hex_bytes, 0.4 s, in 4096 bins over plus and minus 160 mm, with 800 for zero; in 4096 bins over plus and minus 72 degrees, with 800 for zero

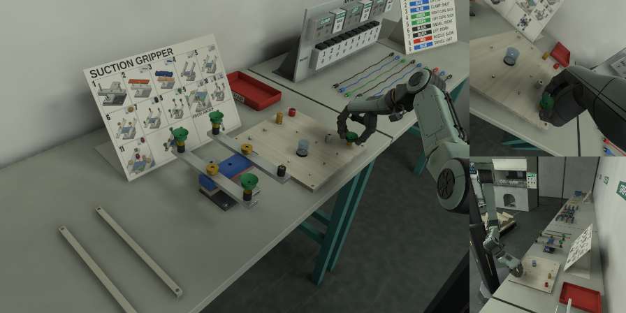R 396 635 920, -3 100 6, -71 -6 70, 27, tips 19 33 148, 31 79 149, 8 79 149, -13 48 75. Base. Camera 669, 4 62 78, 100 -6 0

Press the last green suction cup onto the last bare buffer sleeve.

9C48355AC8197FD801C9D80080080080080080080080080080080A7F0800800800
